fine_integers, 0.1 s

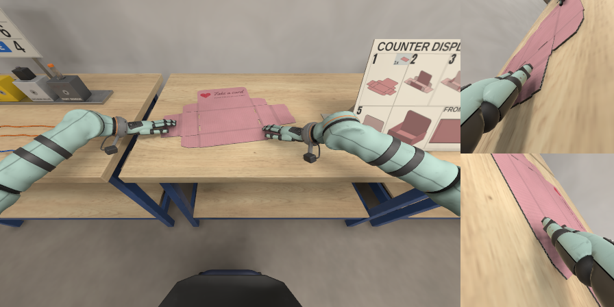R 563 -174 843, 13 9 -99, 78 61 16, 24, tips 46 87 63, 23 120 81, 4 126 88. L 608 270 831, 17 -22 -96, -59 76 -28, 24, tips 46 -87 63, 23 -120 81, 4 -127 87. Base. Head 0 37. Camera 210 0 1252, 62 0 -79, 0 -100 0
56312,-17392,84260,13372,27511,2098,2357,4644,8718,6255,2259,12042,8133,412,12629,8836,60754,27023,83109,-9768,28564,-4057,2381,4625,-8739,6270,2271,-12042,8122,412,-12716,8737,0,0,0,16,6490

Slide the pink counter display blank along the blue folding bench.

56241,-17478,86075,13366,27619,1891,2056,4674,8738,6285,2256,11983,8161,599,12113,9329,60696,27067,84801,-9713,28641,-3882,2112,4565,-8780,6280,2269,-12027,8141,552,-12208,9256,-3,0,1,20,6490
